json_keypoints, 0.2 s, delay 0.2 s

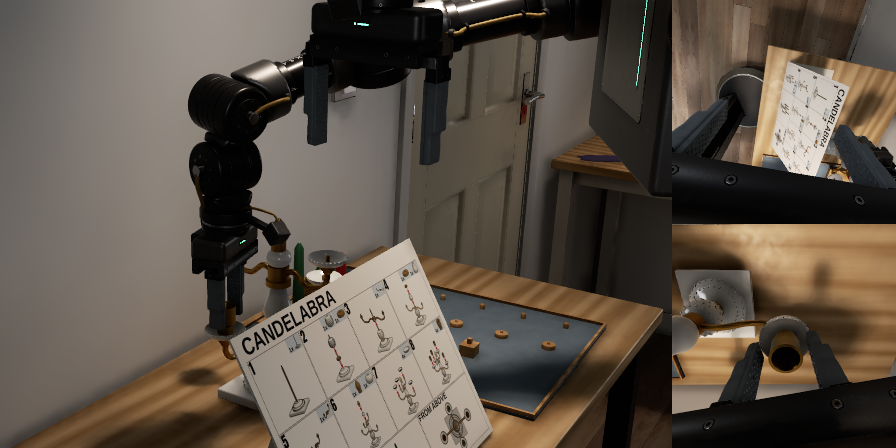R 617 -57 976, 0 0 -100, 26 97 0, 46. L 419 295 1307, 0 0 -100, 87 -50 0, 110. Camera 399 1166 1507, 5 -95 -31, -100 -7 3
{"right": {"points": [616.8, -57.4, 1096.4, 608.2, -89.0, 976.4, 625.3, -25.6, 976.5]}, "left": {"points": [419.6, 294.3, 1427.5, 475.6, 262.4, 1307.1, 362.8, 327.0, 1307.8]}}

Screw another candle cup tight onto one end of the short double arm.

{"right": {"points": [635.8, -64.4, 1121.5, 627.6, -96.2, 1001.5, 643.6, -32.6, 1001.5]}, "left": {"points": [419.7, 294.2, 1427.6, 475.7, 262.3, 1307.3, 362.9, 327.0, 1307.9]}}
